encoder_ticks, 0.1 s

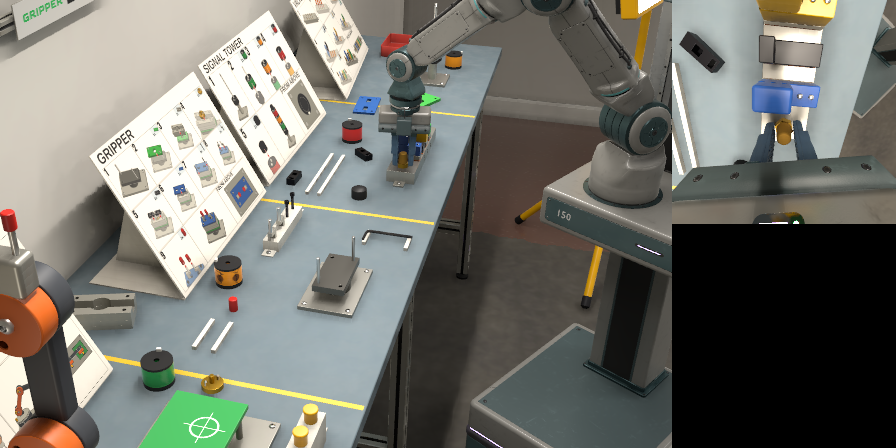R joints 23 33 -41 109 29 48 60, 332 -391 49, 0 0 -100, -64 77 0, 24. Torso joints 479. Base. Camera 1655 760 899, -60 -62 -50, -72 70 0
2314,2429,1579,3291,2381,2596,2733,24,479,0,0,2048

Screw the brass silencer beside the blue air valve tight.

2256,2460,1496,3293,2448,2621,3028,0,480,0,0,2048
